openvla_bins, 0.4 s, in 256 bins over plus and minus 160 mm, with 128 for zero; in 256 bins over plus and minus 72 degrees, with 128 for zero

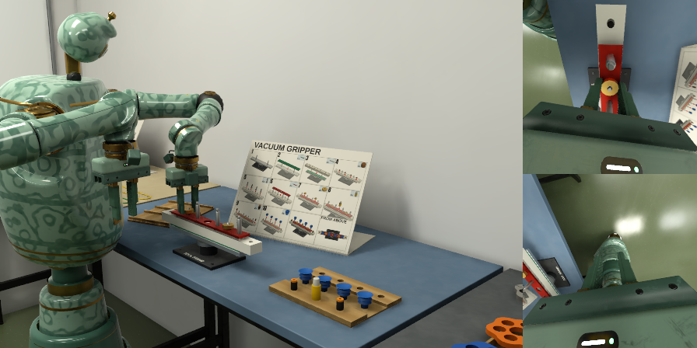R -290 80 1224, 1 97 23, -71 17 -68, 28. L -208 98 1639, 1 97 24, 87 -12 48, 28. Base. Camera 586, -1 -97 -23

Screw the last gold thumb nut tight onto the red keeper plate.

128 128 128 128 128 128 65 129 128 128 128 207 147 0 128 128 128
